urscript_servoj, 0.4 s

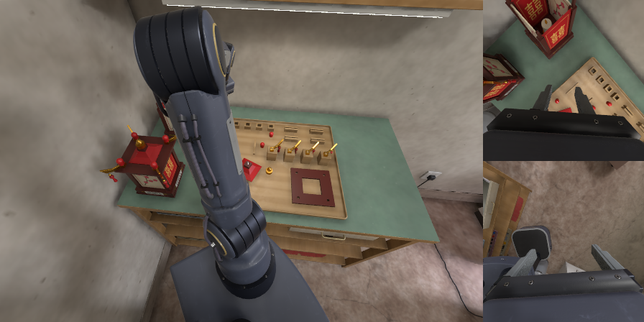R joints 28 1 1 83 -18 87 -27, 342 -463 347, 0 0 -100, 0 -100 0, 110. L joints 109 0 47 99 -24 50 46, 192 622 232, -4 29 -96, 99 14 0, 45. Torso joints 480. Base. Head 62 55. Camera 5 64 723, 27 51 -82, 88 -47 0
servoj([0.4839, 0.0161, 0.0126, 1.4467, -0.3120, 1.5177, -0.4798]) # right
rq_move(0) # right
servoj([1.9065, 0.0059, 0.8119, 1.7327, -0.4198, 0.8791, 0.8028]) # left
rq_move(151) # left
set_torso([0.480])
set_base([0.000, 0.000, 0.0000])
set_head([1.0813, 0.9592])

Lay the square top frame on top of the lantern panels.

servoj([0.4842, 0.0166, 0.0123, 1.4460, -0.3112, 1.5183, -0.4805]) # right
servoj([1.7904, -0.0774, 0.8712, 1.8818, -0.3710, 0.8799, 0.7948]) # left
rq_move(121) # left
set_base([0.000, 0.000, -0.0004])
